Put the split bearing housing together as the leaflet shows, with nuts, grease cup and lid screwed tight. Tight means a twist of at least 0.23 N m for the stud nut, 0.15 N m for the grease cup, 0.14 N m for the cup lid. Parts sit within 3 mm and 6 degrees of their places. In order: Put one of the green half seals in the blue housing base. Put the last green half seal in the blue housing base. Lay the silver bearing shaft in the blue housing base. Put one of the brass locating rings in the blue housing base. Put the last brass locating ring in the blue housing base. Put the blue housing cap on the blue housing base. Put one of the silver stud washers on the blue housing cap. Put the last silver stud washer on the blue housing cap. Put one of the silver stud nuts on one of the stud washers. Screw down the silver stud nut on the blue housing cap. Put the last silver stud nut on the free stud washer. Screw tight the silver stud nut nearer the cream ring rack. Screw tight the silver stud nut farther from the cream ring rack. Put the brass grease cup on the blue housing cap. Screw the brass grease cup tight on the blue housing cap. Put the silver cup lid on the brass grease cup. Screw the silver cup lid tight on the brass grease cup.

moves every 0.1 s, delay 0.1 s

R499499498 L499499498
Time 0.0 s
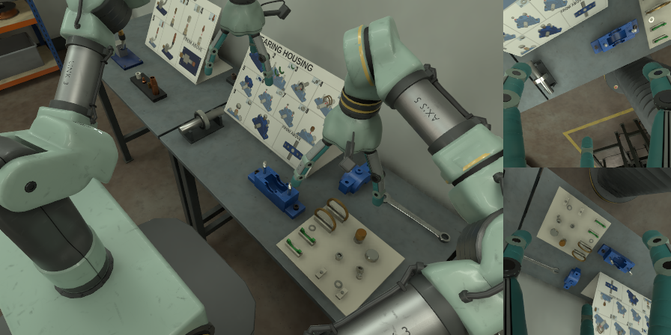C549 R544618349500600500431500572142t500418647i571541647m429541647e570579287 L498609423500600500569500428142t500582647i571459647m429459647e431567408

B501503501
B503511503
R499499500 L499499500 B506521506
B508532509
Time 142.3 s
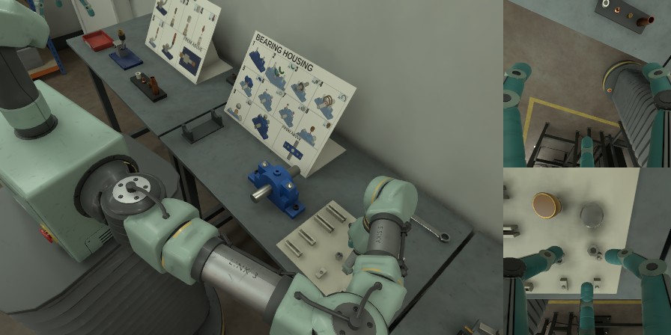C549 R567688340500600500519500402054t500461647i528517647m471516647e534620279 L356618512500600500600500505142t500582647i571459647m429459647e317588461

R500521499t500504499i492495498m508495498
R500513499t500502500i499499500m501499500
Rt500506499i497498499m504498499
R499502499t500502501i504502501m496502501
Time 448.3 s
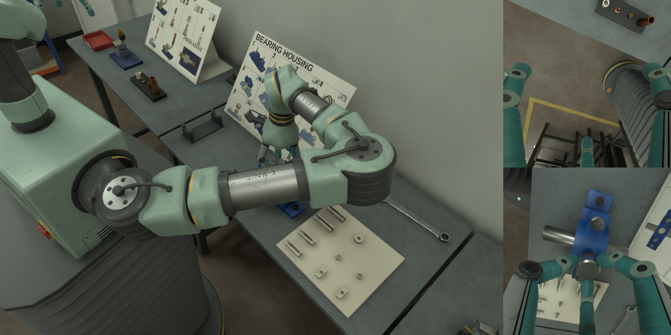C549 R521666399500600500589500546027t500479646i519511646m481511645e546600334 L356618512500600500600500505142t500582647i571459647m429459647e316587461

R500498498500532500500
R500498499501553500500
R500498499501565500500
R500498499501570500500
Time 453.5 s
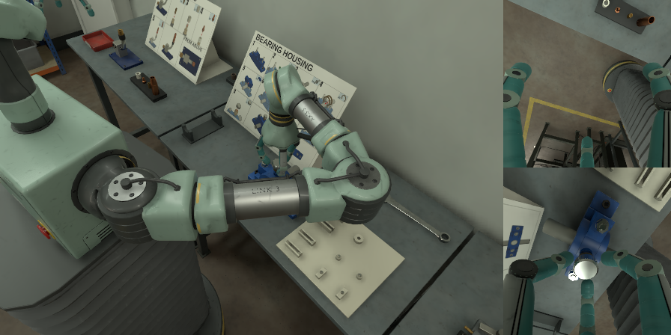C549 R521666399500600499435499424041t500472647i525514646m476515647e547612334 L356618512500600500600500505142t500582647i571459647m429459647e316587461

R500499498501427500500
R500499498501430500500
R500499498501449500500
R500498498500471500500
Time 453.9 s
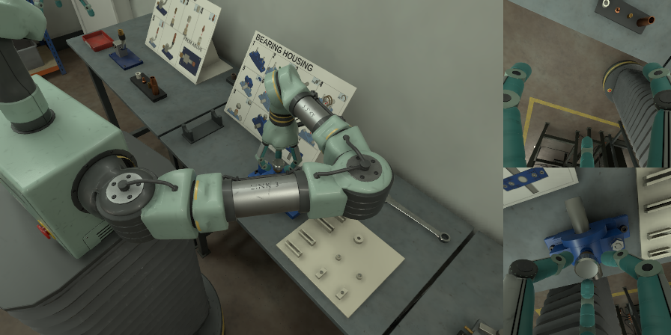C549 R521666399500600500508500400041t500472647i525514646m476515647e547608333 L356618512500600500600500505142t500582647i571459647m429459647e316587461

hold
R500499499
hold
hold
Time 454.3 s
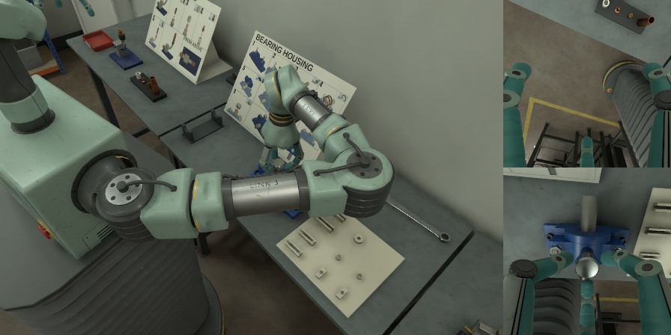C549 R521666399500600500525500403041t500472647i525514646m476515647e547607334 L356618512500600500600500505142t500582647i571459647m429459647e316587461

hold
Rt500505500i497498500m504497500
Rt500511500i490494500m509494500
Rt500505498i494497498m507496497
Rt500501500i498499500m503498500
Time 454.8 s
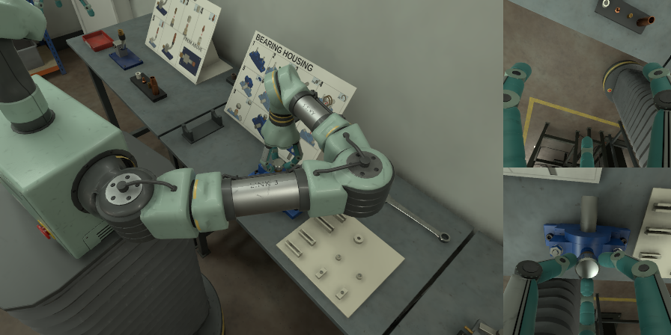C549 R521666399500600500525500403029t500478647i520512647m482511647e547607334 L356618512500600500600500505142t500582647i571459647m429459647e316587461

Rt500505498i496497498m504498498
Rt500513496i487492495m512493495
R500498498500502500500t500518492i479488489m519489489
R500498498500515500500t500515494i483490492m515491492
R500498498500530500500
R500499498500543500500
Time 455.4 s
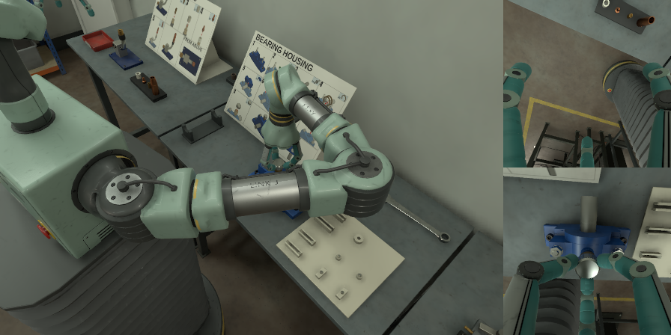C549 R520666399500600499518499402026t500479647i519511646m483510646e547608334 L356618512500600500600500505142t500582647i571459647m429459647e316587461

R500499498500548500500t500515493i482489491m515491492
R500499498500550500500t500514494i484489492m514491493
R500499498500549500500t500515493i483489491m515491492
R501499498500543500500t500517492i480488489m517490491
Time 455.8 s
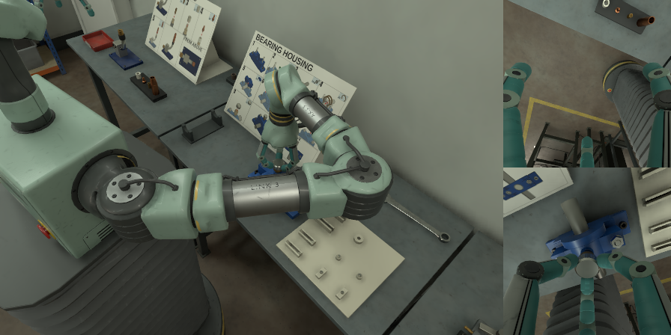C549 R520666399500600500467500406026t500479647i519511646m483510646e547611334 L356618512500600500600500505142t500582647i571459647m429459647e316587461

R501500498500535500500t500519491i478487487m519488489
R501500498500529500500t500520490i477486486m520488488
R501500498500527500500i478485487
R501500498500526500500m521488488
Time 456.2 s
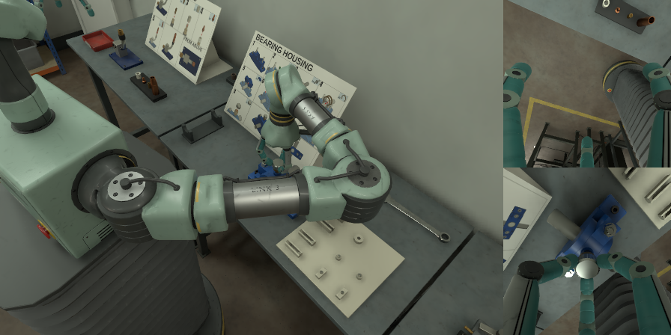C549 R521666399500600500433500426026t500479647i518511646m483509646e547613334 L355618512500600500600500505142t500582647i571459647m429459647e316587461

R501500498500526500500
R501500498500525500500
R501500498500525500500
R501500498500525500500
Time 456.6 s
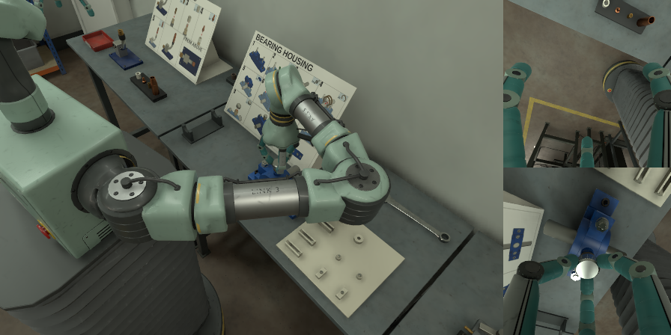C549 R521666399500600500415500448025t500479646i519511646m483510646e547615334 L355618512500600500600500505142t500582647i571459647m429459647e316587461

R500500497500525500500
R500499497500525500500
R500499497500525500500
R500499497499525500500
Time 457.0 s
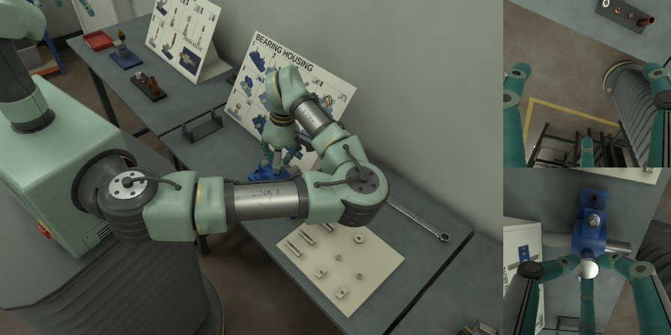C549 R521666399500600500404500473025t500479646i519511646m483510646e547617334 L356618512500600500600500505142t500582647i571459647m429459647e316587461

R500499497499525500500
R500499497499525500500
R499499497500525500500
R499499497500525500500
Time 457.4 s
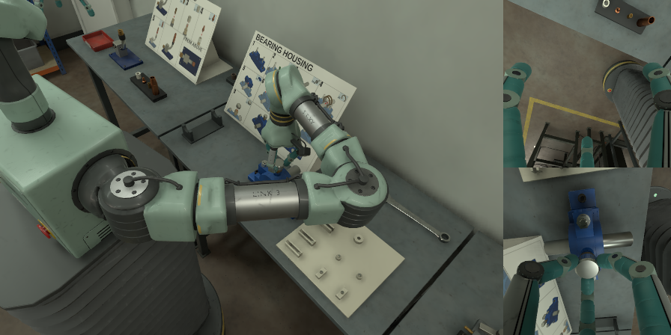C549 R521666400500600500400500501025t500479646i519511646m484510646e547618334 L356619512500600500600500505142t500582647i571459647m429459647e316587461

R499500496500525500500
R499500496499520500500t500519491i477487486m518485489
R499500496499515500500
R499499496499511500500
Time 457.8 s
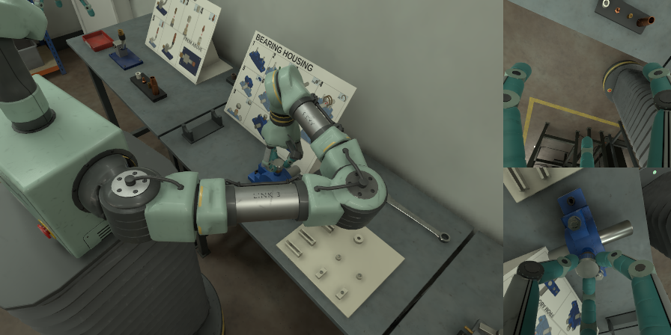C549 R521666400500600501403500524025t500479646i521509646m485512646e547619335 L356618512500600500600500505142t500582647i571459647m429459647e315587461

R499499496500510501500i475489486m517484488
R499499496500509501500
R499499496500509500500
R499499497500508500500i476491487m517482488
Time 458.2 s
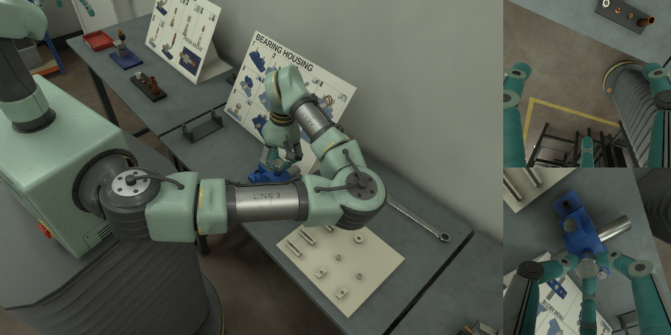C549 R521666399500600500406500535025t500479646i520508646m484512646e547620335 L356619512500600500600500505142t500582647i571459647m429459647e315587461

R500499498500508500500
R500499498499508500500i477492487m518480487
R500499498499509500500
R500499498500509500500i476493487m517479487
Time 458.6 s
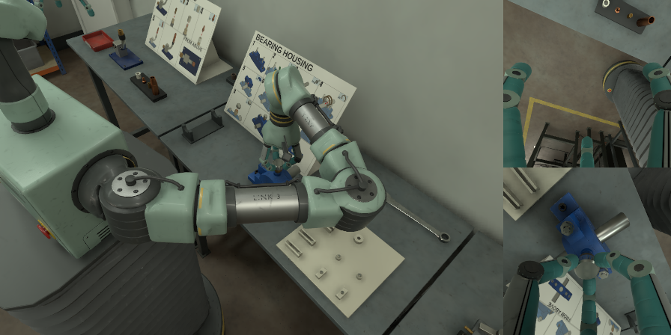C549 R521666399500600500410500544025t500479646i519507646m484513646e547621335 L356618512500600500600500505142t500582647i571459647m429459647e316587461

R500499498500500500500
Ri476494487m516478487
hold
hold
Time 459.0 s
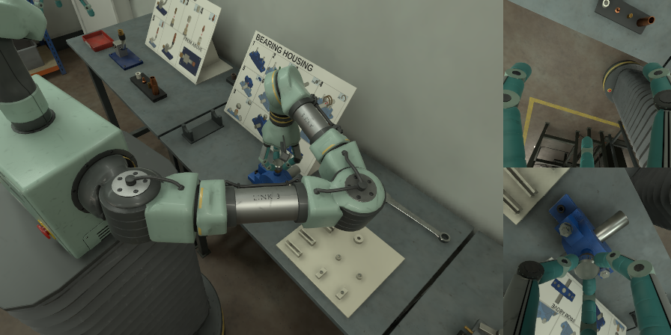C549 R521666399500600500411500545025t500479646i519508646m484512646e547621335 L356618512500600500600500505142t500582647i571459647m429459647e316587461

Rt501519491i476495488m516477487
Rt501518491i477493488m517479487
Rt500509496i489497495m509491495
Rt500499500i500499500m501500500
Rt500498500i501501500m499501500
Rt500497500i502502500m498501500
Rt500497500i502502500m497501500
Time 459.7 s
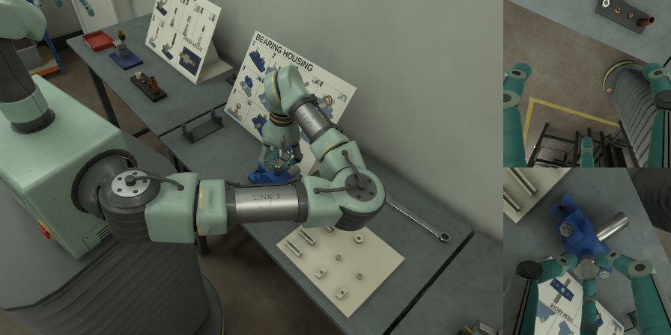C549 R521666399500600500411500545030t500477647i521509646m482514646e547621335 L356618512500600500600500505142t500582647i571459647m429459647e316587461

Rt500495500i505504500m494501500
Ri504504500m494501500
R500499499t500497500m496500500
Ri501502500m498500500
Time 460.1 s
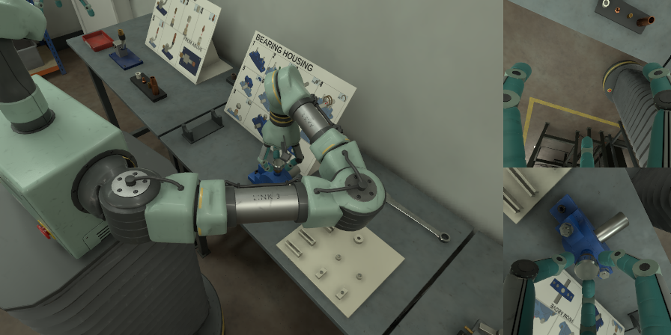C549 R521666399500600500411500545040t500472647i524513646m476515646e547621335 L356618512500600500600500505142t500582647i571459647m429459647e316587461

hold
hold
R500484498t500495500i504503500m495502500
R498468497t500491500i508505500m492504500
R495453491
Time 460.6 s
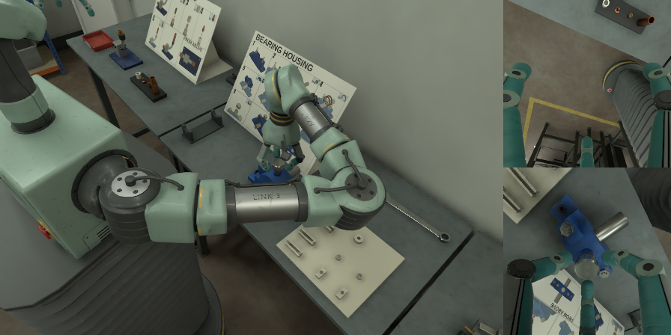C549 R521663399500600500411500545050t500467647i528516646m472517647e547619335 L356618512500600500600500505142t500582647i571459647m429459647e316587461

R490449482
R483453468
R478461457
R474471448
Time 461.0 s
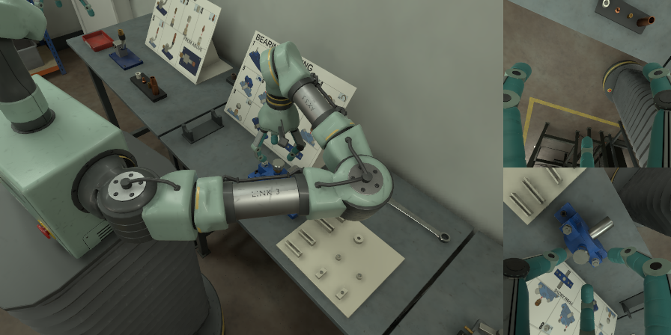C549 R517649393500600500411500545059t500462647i533519646m468519647e547612333 L356618512500600500600500505142t500582647i571459647m429459647e316587461

R474478445
R476483446
R478486451
R481488458
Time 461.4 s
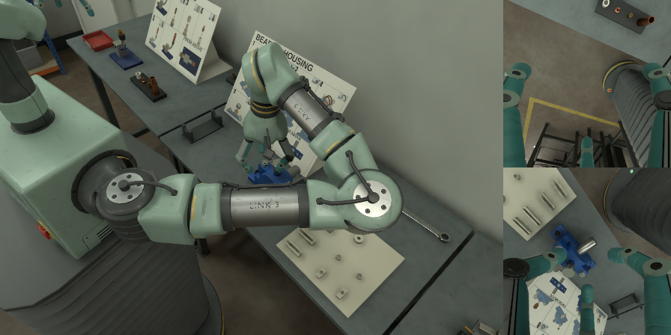C549 R509642375501600501411500545060t500462647i533519646m468519647e547608321 L356618512500600500600500505142t500582647i571459647m429459647e316587461

R484490466
R489493477
hold
hold
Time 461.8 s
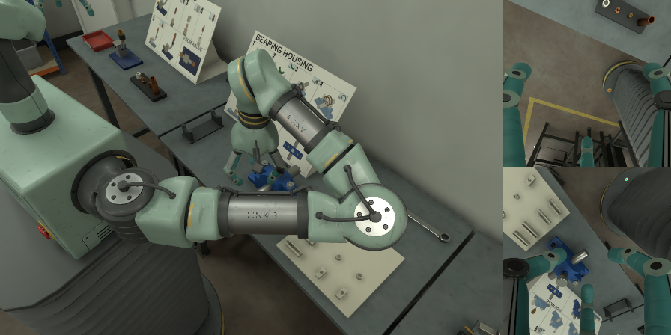C549 R505639366500600500411500545060t500462647i533519646m468519647e546607317 L356618512500600500600500505142t500582647i571459647m429459647e316587461

hold
hold
hold
hold
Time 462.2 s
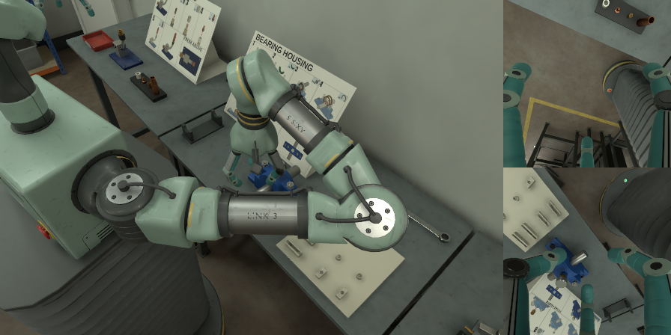C549 R504639366500600500411500545060t500462647i533519646m468519647e546607317 L356618512500600500600500505142t500582647i571459647m429459647e316587461

hold
hold
R500499499
hold
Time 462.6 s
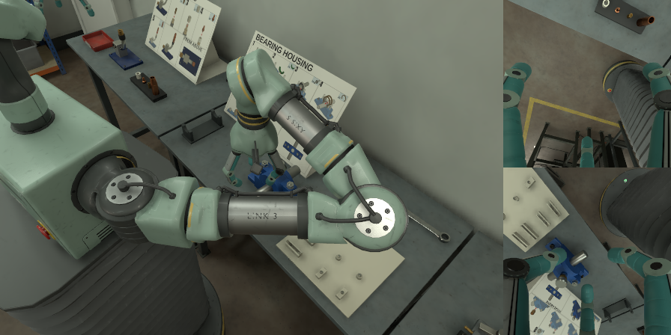C549 R504639366500600500411500545060t500462647i533519646m468519647e546607317 L356618512500600500600500505142t500582647i571459647m429459647e316587461

done
